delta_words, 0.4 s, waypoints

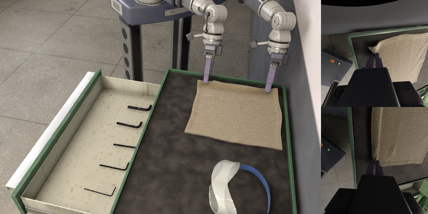R 177 699 940, -8 95 -31, -23 -32 -92, 6. L 397 700 886, -7 95 -31, -23 -32 -92, 5. Camera 1687, 0 67 74, 100 0 0

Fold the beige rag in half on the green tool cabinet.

R left 5 up 34 near 25 tipnear 17 tipleft 5 open 1 L left 5 up 33 near 25 tipnear 17 tipleft 4 open 1
